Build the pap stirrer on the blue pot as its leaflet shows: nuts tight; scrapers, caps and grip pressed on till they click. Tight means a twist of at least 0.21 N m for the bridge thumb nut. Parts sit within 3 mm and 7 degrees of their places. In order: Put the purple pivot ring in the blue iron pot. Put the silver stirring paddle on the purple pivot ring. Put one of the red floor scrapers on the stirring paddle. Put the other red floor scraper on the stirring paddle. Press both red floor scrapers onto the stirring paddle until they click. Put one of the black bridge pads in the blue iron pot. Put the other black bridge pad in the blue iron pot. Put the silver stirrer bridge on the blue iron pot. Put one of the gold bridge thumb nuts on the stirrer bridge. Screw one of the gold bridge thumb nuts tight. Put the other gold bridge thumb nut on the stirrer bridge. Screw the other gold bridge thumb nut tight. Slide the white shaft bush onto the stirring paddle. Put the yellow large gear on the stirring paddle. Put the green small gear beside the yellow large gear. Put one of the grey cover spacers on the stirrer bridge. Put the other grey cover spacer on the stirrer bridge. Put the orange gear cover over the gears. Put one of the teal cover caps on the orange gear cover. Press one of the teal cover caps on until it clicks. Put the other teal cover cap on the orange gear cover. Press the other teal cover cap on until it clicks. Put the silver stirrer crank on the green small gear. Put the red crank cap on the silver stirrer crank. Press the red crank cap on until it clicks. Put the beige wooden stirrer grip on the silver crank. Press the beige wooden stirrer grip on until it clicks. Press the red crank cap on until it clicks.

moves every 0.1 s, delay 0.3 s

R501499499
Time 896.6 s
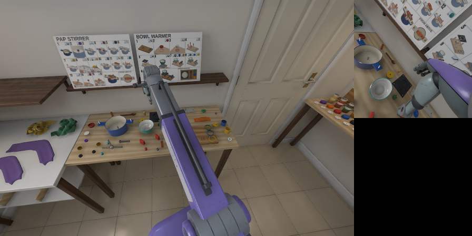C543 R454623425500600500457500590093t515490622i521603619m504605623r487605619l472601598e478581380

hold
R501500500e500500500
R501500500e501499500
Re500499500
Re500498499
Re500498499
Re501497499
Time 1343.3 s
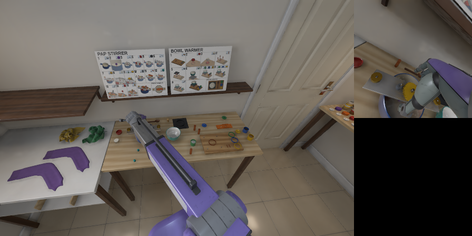C543 R430683427493600507506494600057t515496622i516599620m506536586r492531578l482532570e449633376

R556502509t500509488
R556503509500499499500t500502496i500496493
R555504509500499499500t499501499i500497497
R556504508499498499500t500505499i501495500m500500499r500500499l500500499
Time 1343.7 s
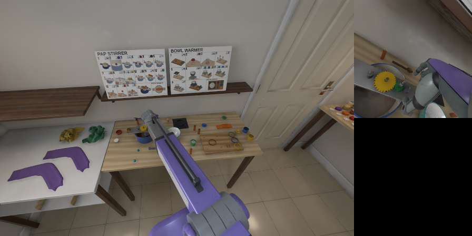C543 R453684431494600505504495600036t515510614i515586616m506536586r492531578l482532570e468633378

R556504508t500501497i500499498m500500501r499500500l500500501
R556504509500499499500t500502500i500498499m499500500r500500499l500500501
R556503509500499499500t500504500i500494498m500499497r500499497l501499498
R556503509500499499500t500499499i500501498m500500501r500500499l500500501
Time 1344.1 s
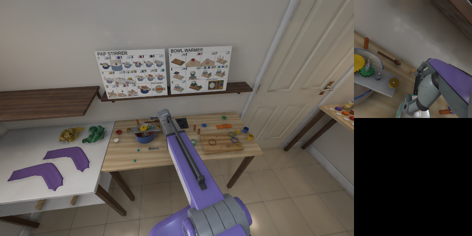C543 R476686435494600504501496600030t515515610i515581613m506536586r492531578l482532569e488634381

R556503508499499498500t500498499m500500501
R556503508499498498500r500500501
R556503509
R555503509500499499500
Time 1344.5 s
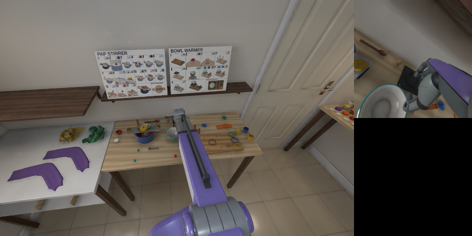C543 R500688439495600504499496600027t515516609i515579610m506536586r491531577l482532569e507635384

R555503509500499499500
R556504509500499499500
R556504508499499499500
R556504508499498499500
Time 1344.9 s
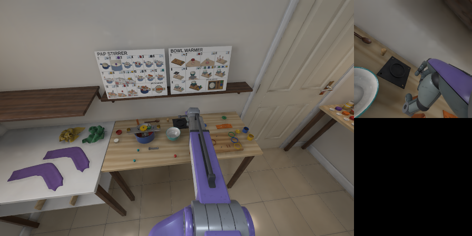C543 R523690443497600503497497600031t515513609i515582609m506536587r491531578l482532571e526637388

R557504508
R555504508500499499500
R555503508500499498500
R555503509500498498500
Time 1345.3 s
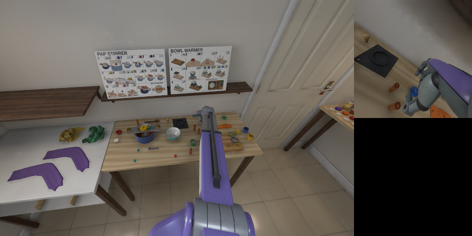C543 R547692447497600502494498600031t515513609i515582609m506536587r491531578l482532571e547638393

R556504509
R554504508499499499500
R555504508499499499500
R554503508500499499500
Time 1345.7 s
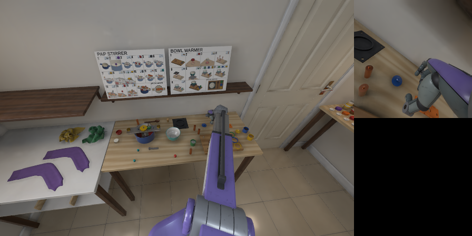C543 R570693451498600501492499600031t515513609i515582609m506536587r491531578l482532571e567640398

R554503509500499499500
R549505508500499499500
R535510505500499499500
R520514502
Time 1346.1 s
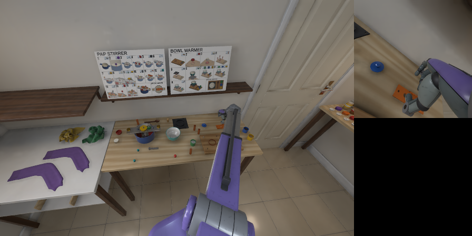C543 R593695454499600500490500600031t515513609i515582609m506536587r491531578l482532571e587641404

R507510500
R501503499500500499500
R499499499
hold
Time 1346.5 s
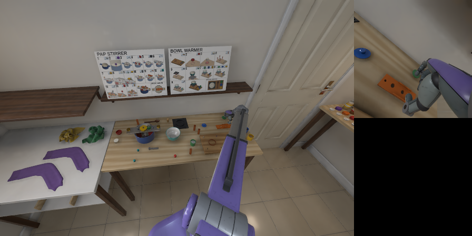C544 R609704457500600500488500599031t515513609i515582609m506536587r491531578l482532571e604649408

hold
hold
hold
R499498499
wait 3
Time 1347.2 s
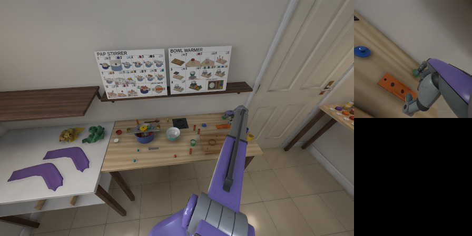C544 R609704457500600500488500599031t515513609i515582609m506536587r491531578l482532571e604650408

R499508500
R499518500
R499527500
R500532499
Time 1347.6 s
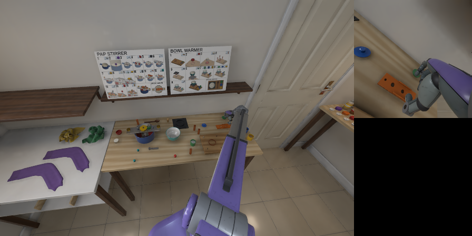C544 R609704457500600500488500599031t515513609i515582609m506536587r491531578l482532571e604649408

R500531499
R499526499
R499518499
R499512499
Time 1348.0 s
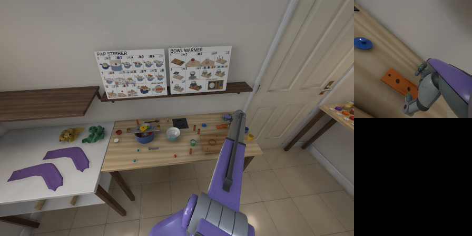C544 R609716457500600500488500599031t515513609i515582609m506536587r491531578l482532571e604659408

R500505499
hold
hold
Rt501504498i501496496
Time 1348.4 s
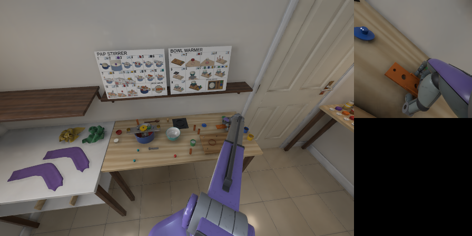C544 R609723457500600500488500599031t515513609i515582609m506536587r491531578l482532571e604666408

Rt501505497i501495496
Ri501495497
Rt501505498i500496499
R499498500t501504498i500496499
R499495500t501504499i501495500
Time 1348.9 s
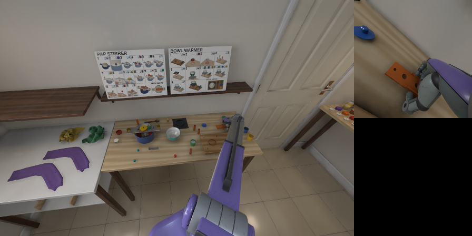C544 R609724457500600500488500599025t516517606i516578606m506536587r491531578l482532571e604667408

R500492499t500502500i501497499r500500499l501500500
R500490499t500505500i501493498m500499497r500499497l501500497
R499487499t500510498i501489496m501498496r500499496l502499496
R499484500m501498496r500499496
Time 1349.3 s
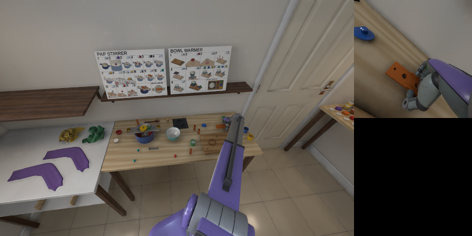C544 R609723457500600500488500599021t517521605i517576606m506536587r491531578l482532571e604666408

R499484500t501511497i502489496m500498496r500499496l502500496
R500485500m500498496r500499496l502499496
R500487499m500499496r500499496l501499496
Rm500499496r500499496l501499496
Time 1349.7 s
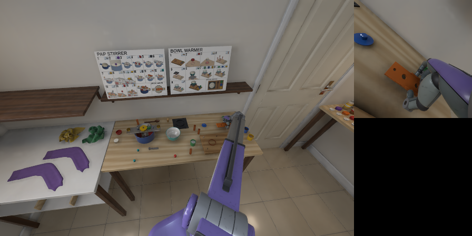C544 R609718457500600500488500599019t516521606i517575605m507534583r492530575l483531566e604662408

Rm500499496r500499496
Rm500499496r500499496l500500497
Rm500499496r500499496
R499492500
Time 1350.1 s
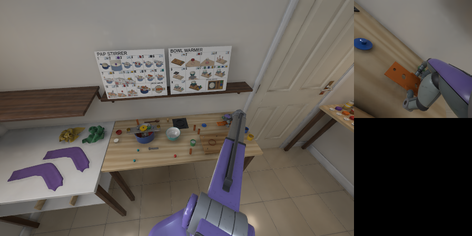C544 R609714457500600500488500599018t516521606i517575605m507532577r492529570l484530561e604658408

R499480500m500500497r500500496l500501499
R491473495500496500500
R477475486500490500500
R463482478500485500500m500501498r500501498l501500500
R455491474500482500500
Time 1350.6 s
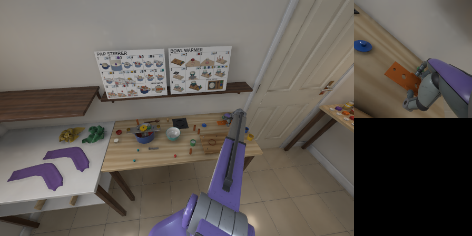C544 R608711457500600500488500599017t517521606i517575605m507531573r492528567l483530558e604655408

R452497473500481501500
R452499473499480501500
R450500472499480501500
R449500472499480500500
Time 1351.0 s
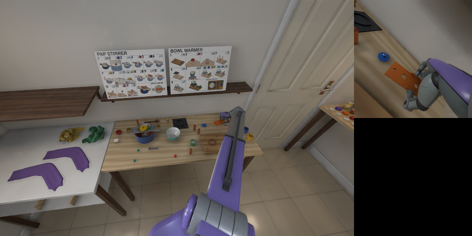C544 R595703449501600500469500595018t517521606i517575605m507532570r492529565l483531557e596649401

R449500472500480500500
R450499472500480501500
R450499472499480501500
R450500473499480501500
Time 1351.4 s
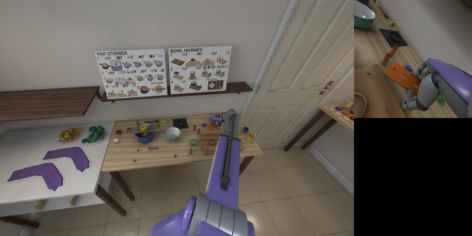C543 R572699438501600500445501583018t517521606i517575605m507532570r492529565l483531557e580644394

R451500473499480501500
R451500473499480501500
R451500473499480500500
R450499474499480500500
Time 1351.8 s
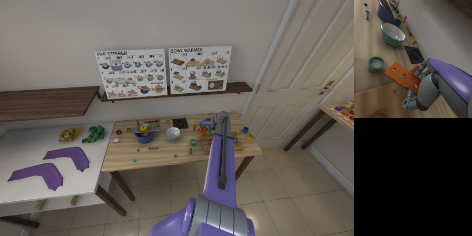C543 R551699427501600500423501564018t517521606i517575605m507532570r492529565l483531557e566644388

R450499473499479501500
R451500473499480501500
R450500472500480500500
R451500472500480500500
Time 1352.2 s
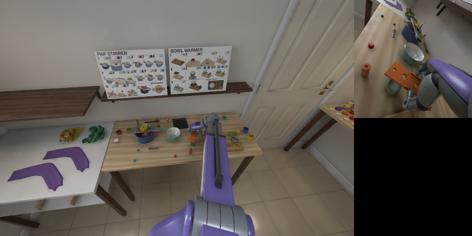C543 R530699415502600500408502540018t517521606i517575605m507532570r492529565l483531557e552644384

R450500472499480501500
R450500473499480501500
R451501473499480500500
R452501473499480500500
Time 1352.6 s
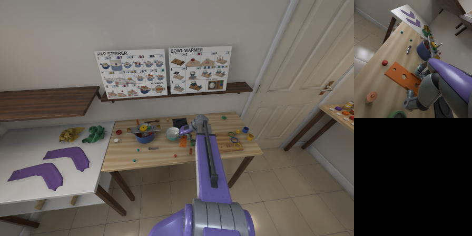C543 R510699404502600501401502512018t517521606i517575605m507532570r492529565l483531557e535643380

R459506476499483501500
R471515483500488501500
R484521490500493501500
R493523496
